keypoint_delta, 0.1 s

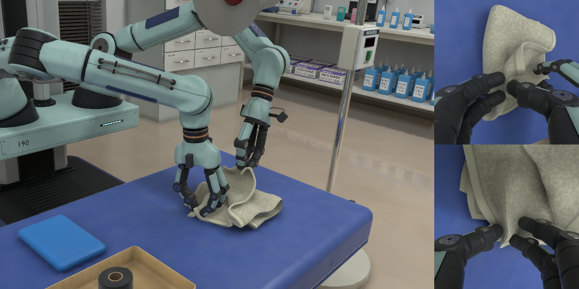R -5 543 980, 11 99 0, 92 -10 -39, 14, tips 0 -16 176, 15 26 178, -15 15 179. L 102 469 1091, -21 90 -38, -44 -43 -79, 1, tips 0 11 174, 15 -11 176, -15 -13 177. Camera 569, 2 36 93, 100 -7 0

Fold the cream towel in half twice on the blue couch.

R499508499512498495487501506t500522489i500481494m500479491 L500501500503501503499497496t500480490i500516493m500518492
